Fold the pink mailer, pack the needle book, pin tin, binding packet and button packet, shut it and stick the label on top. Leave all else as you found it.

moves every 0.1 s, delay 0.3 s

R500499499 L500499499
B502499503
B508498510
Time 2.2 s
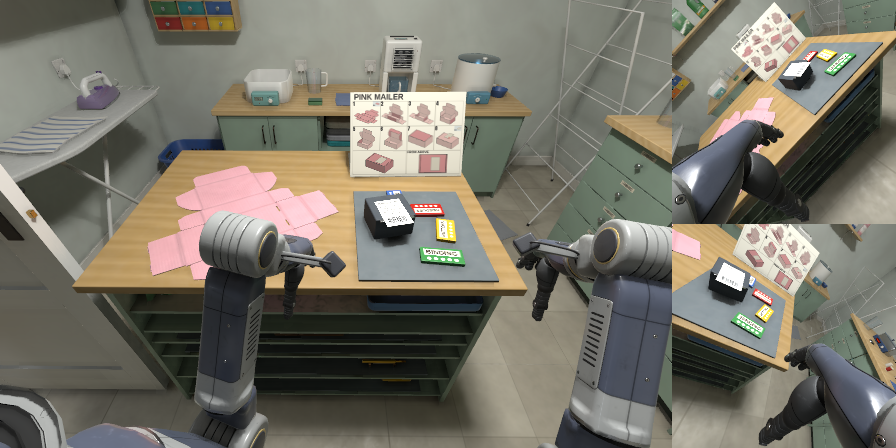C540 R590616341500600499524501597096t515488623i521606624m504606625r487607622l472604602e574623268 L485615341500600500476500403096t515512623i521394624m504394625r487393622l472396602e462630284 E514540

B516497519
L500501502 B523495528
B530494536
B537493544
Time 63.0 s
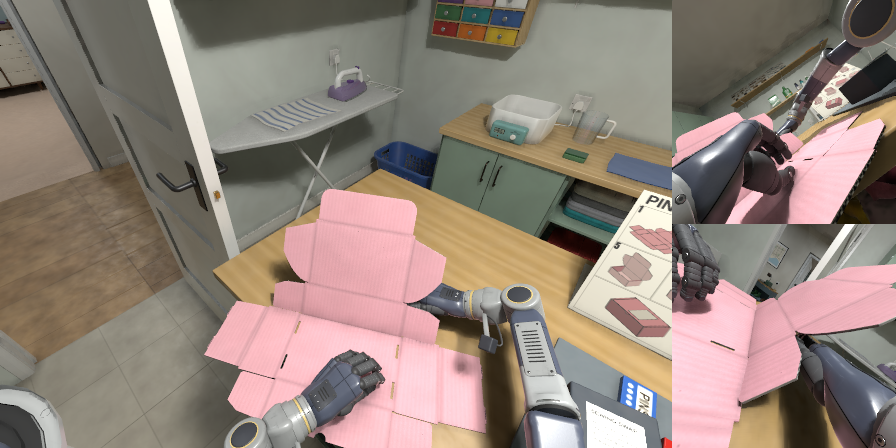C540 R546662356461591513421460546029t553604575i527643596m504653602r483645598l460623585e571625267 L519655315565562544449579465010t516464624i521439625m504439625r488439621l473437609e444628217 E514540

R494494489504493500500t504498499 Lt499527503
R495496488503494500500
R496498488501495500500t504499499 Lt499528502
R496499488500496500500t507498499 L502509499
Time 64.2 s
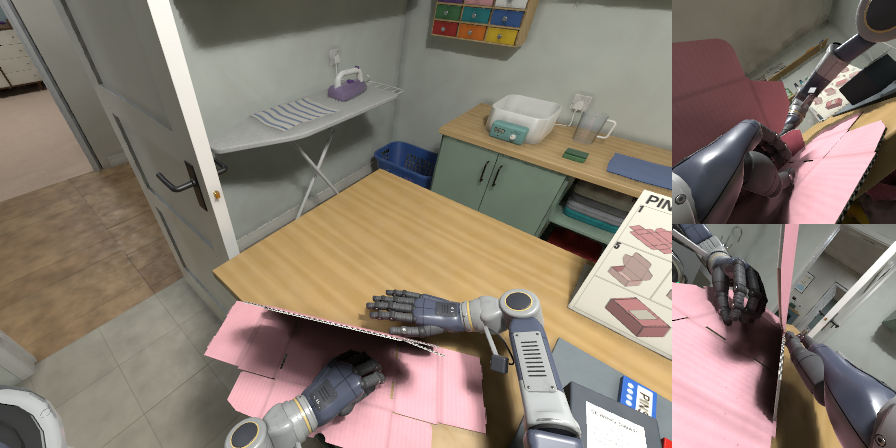C540 R540661342459591510412458523029t554604573i527643596m504653602r483645598l460623585e570629261 L520654315566561544449579466012t515466624i521439625m504439625r488439621l473437609e444628217 E514540

hold
R500501499
Lt500526503
Rt504498501
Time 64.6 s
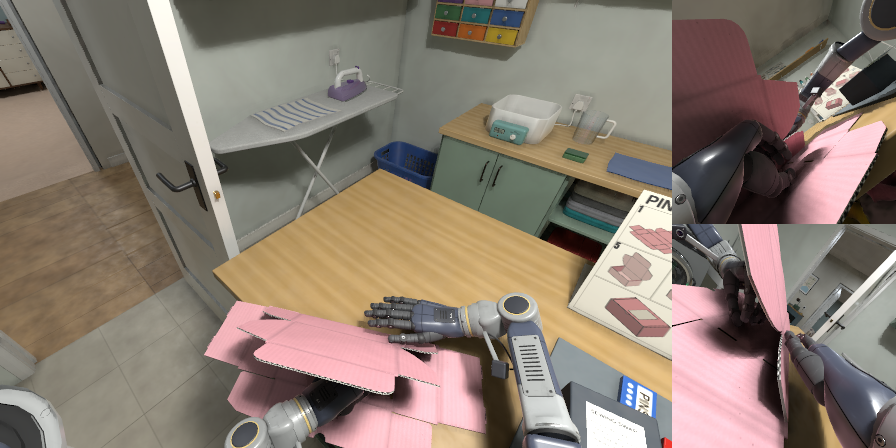C540 R540662341460591509411459522029t554605573i527643596m504653602r483645598l460623585e569629260 L520654315566561544449579466013t515467624i521439625m504439625r488439621l473437609e444628217 E514540

Rt503498501
Lt501526502
R500501499501500499500t503499502
Rt504498502
Rt503498502 Lt500526502
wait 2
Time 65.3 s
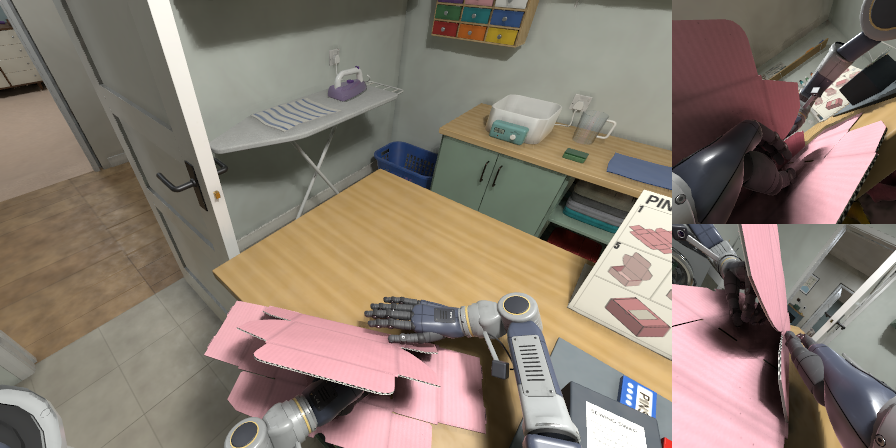C540 R540662341460591509411459522029t553605574i527643596m504653602r483645598l460623585e569629260 L519654315566561544449579466012t515466625i521439625m504439625r488439621l473437609e444628217 E514540

Rt502498502 Lt500525501
Rt501499502
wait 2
Rt504497501
Rt503498501
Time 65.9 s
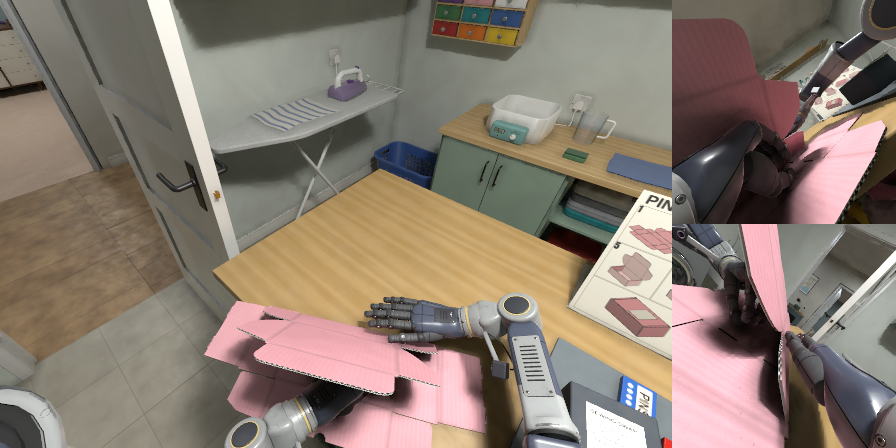C540 R540662340460591509411459522028t552605574i527643596m504653602r483645598l460623585e569629260 L520654315566561544449579466012t515467623i521439625m504439625r488439621l473437609e444628217 E514540

Rt505497501 Lt501525503
Rt502498502
Lt501524503
hold
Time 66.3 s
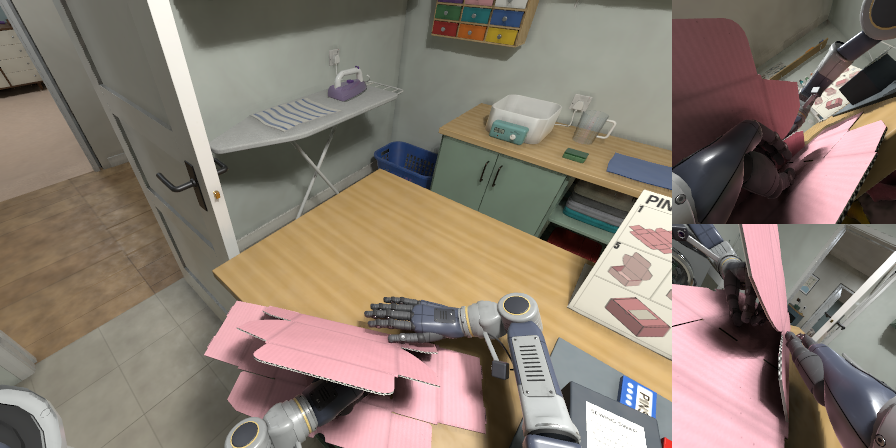C540 R540662340460591509411459522029t552605575i527643596m504653602r483645598l460623585e569629260 L520654315565562544449579466012t515467623i521439625m504439625r488439621l473437609e444628217 E514540

hold
Rt501499502
hold
Rt500499501
Rt502498501 Lt501524504
Rt503498501
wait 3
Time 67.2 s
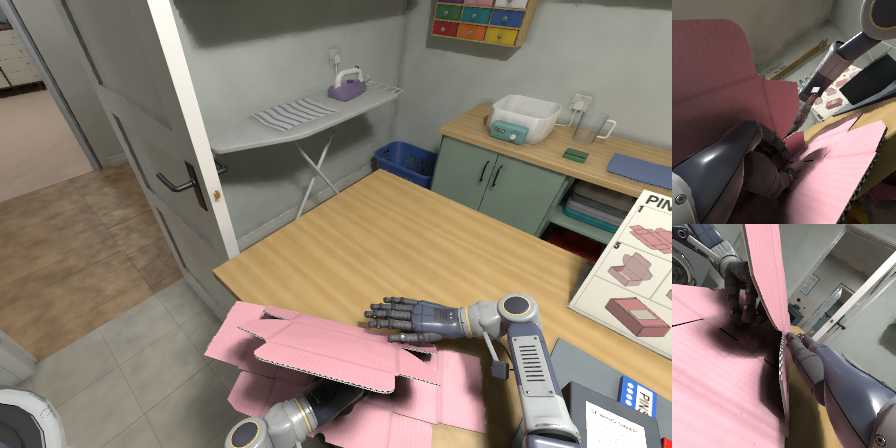C540 R540662340460591509411459521029t551605575i527643596m504653602r483645598l460623585e569629260 L519654315565561544449579466012t515466624i521439625m504439625r488439621l473437609e444628217 E514540

Rt502499500 Lt500524502
Rt501500500
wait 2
Rt500500501 Lt500525502
hold
Rt501499500 Lt500525501
Rt501499500
hold
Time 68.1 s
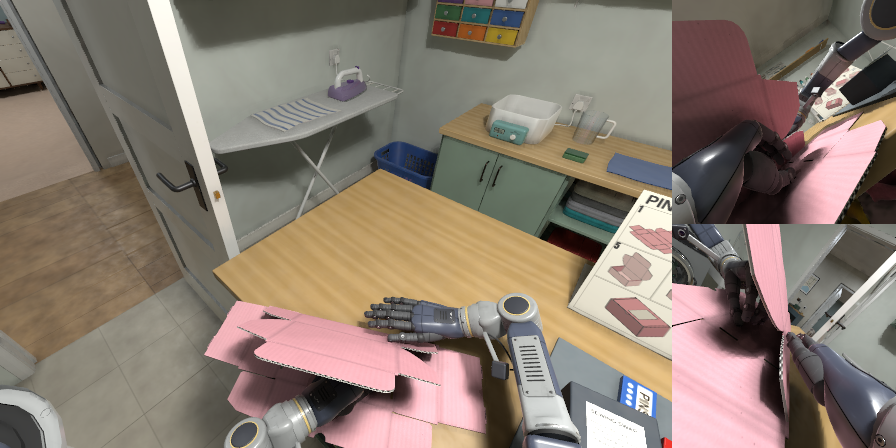C540 R540662340460591509411459521028t550606575i527643596m504653602r483645598l460623585e569629260 L519654315566561544449579466012t515466625i521439625m504439625r488439621l473437609e444628217 E514540

Rt500500501
Rt499500501
hold
Lt500524503
hold
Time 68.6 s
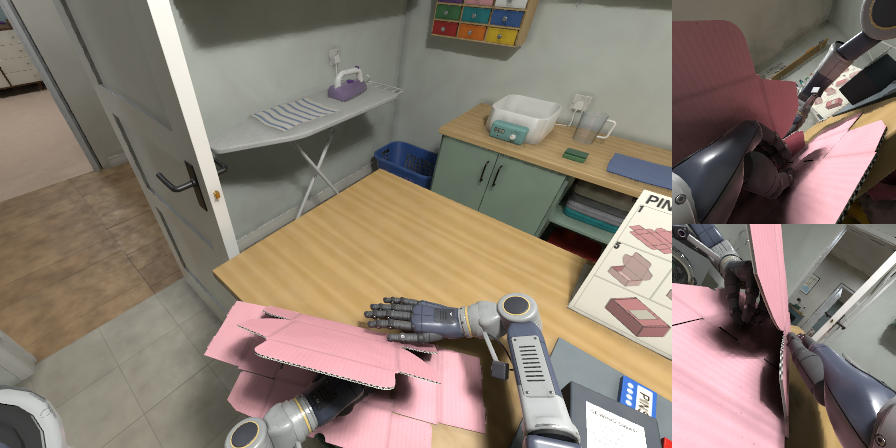C540 R540663340460591509411459521028t549606574i527643596m504653602r483645598l460623585e569629260 L520654315565562544449579466012t515466623i521439625m504439625r488439621l473437609e444628217 E514540

hold
hold
Rt502500500
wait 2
Rt503499500
hold
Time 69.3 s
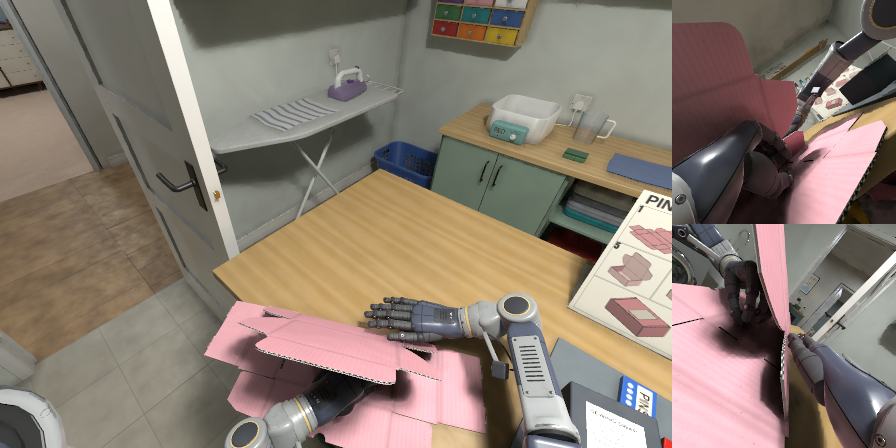C540 R540663340460591509411459521027t548606574i527643596m504653602r483645598l460623585e569629260 L520654315565562544449579466012t515466623i521439625m504439625r488439621l473437609e444628217 E514540

Rt504498500
Rt507497500 Lt500523503
Lt500522503
Rt506498501 Lt500522504
Rt505498501 Lt500521504
Rt503499501
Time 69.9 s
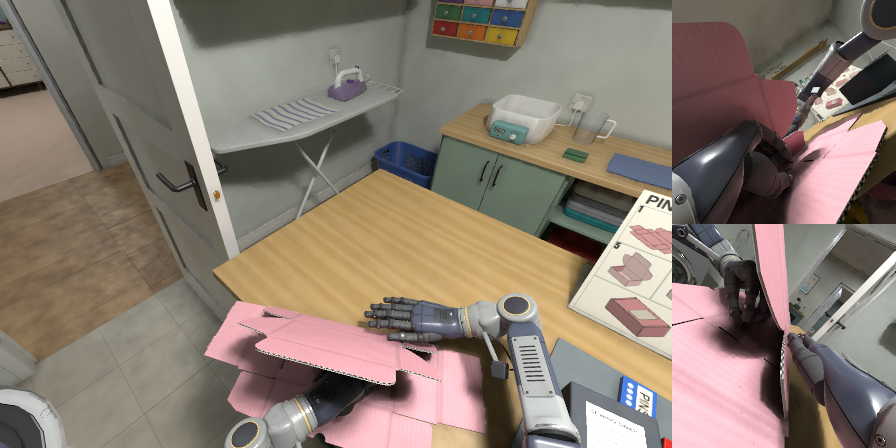C540 R540663340460591509411459522028t550605574i527643596m504653602r483645598l460623585e569629260 L520654315565562544449579466012t515466623i521439625m504439625r488439621l473437609e444628217 E514540

Rt502499500
Rt501500500 Lt500522502
hold
Rt501500500 Lt499523502
hold
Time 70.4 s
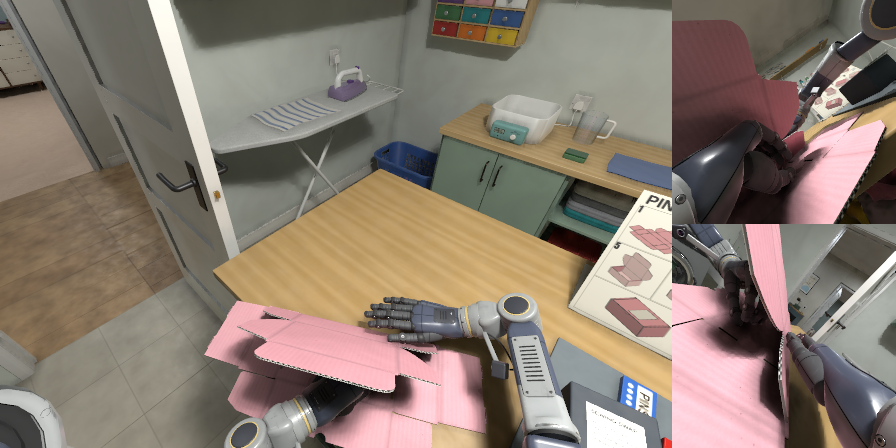C540 R540663340460591509411459522028t550605574i527643596m504653602r483645598l460623585e569629260 L519654315566562544449579466011t515465625i521439625m504439625r488439621l473437609e444628217 E514540

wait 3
Lt499524502
Rt501499501
hold
hold
Lt499524502
R500499501
R501498504501501500500
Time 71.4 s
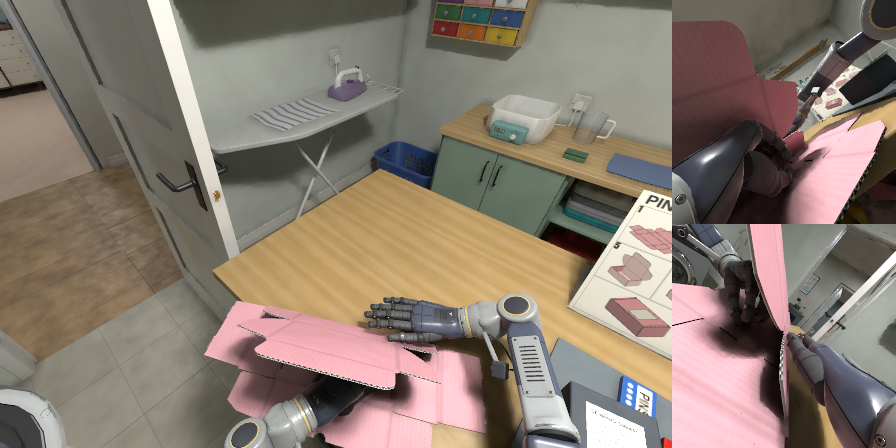C540 R540662340460591509411459521028t549605574i527643596m504653602r483645598l460623585e569629260 L520654315566562544449579466012t515466624i521439625m504439625r488439621l473437609e444628217 E514540

R502496507501503501500
R503494510500504501500
R504494512500504501500
R505495513501504501500t501500500
R506497514501504501500 Lt499524503
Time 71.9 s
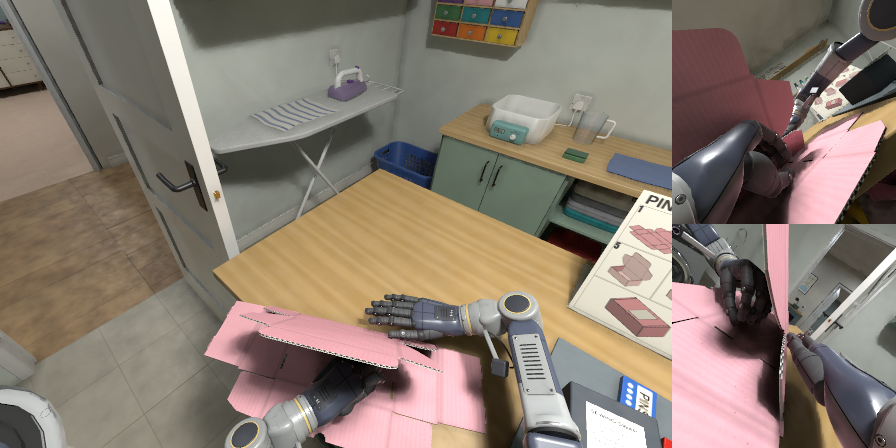C540 R541661344460591511413458525028t550605575i527643596m504653602r483645598l460623585e570629262 L520654315566562544449579466012t515466624i521439625m504439625r488439621l473437609e444628217 E514540

R507499514501504501500
R508500513500504500500
R509502512500504499500
R510504510500504498500t504499500
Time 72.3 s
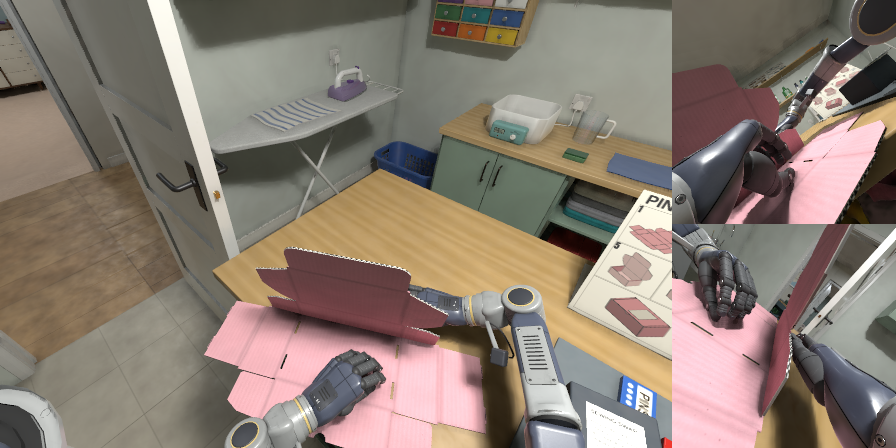C540 R543659349459590513415457529028t550605575i527643596m504653602r483645598l460623585e571626265 L520654315566562544449579466012t515466624i521439625m504439625r488439621l473437609e444628217 E514540

R510506507499504497500t505499500
R509506506499504497500
R507505503500503498500
R504503501500502499500
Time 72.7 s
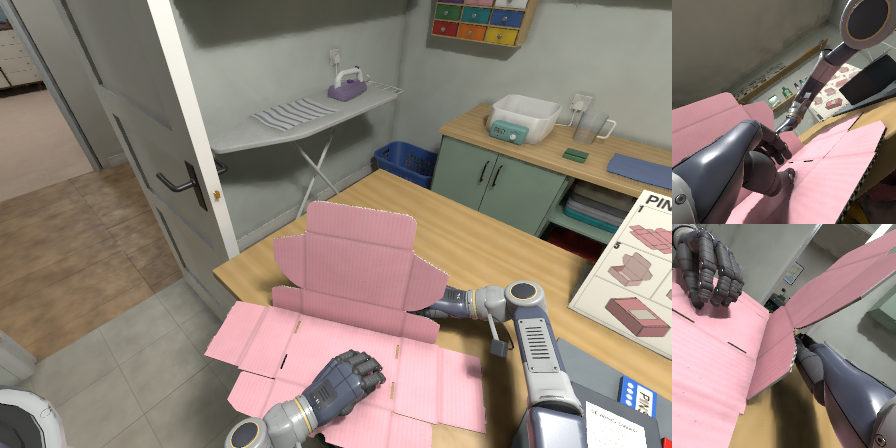C540 R547661354461591515416458535029t552605575i527643596m504653602r483645598l460623585e572624268 L520654315566562544449579466012t515466624i521439625m504439625r488439621l473437609e444628217 E514540

R502502500t501500500
hold
hold
Rt497501500
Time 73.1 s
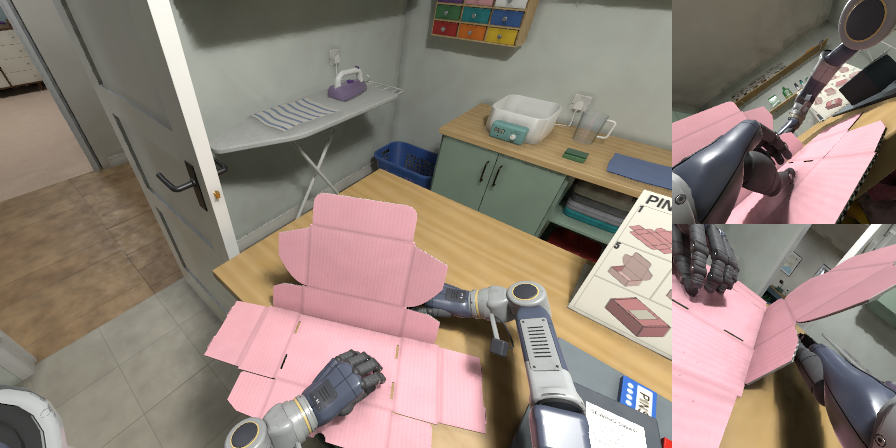C540 R550663356464592516416461538030t556604575i527643596m504653602r483645598l460623585e572624268 L520654315566562544449579466012t515466624i521439625m504439625r488439621l473437609e444628217 E514540

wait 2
R503499498500500499500t501500500
R506499496499501498500
R510498494499502498500
R513498492498502497500t501500500
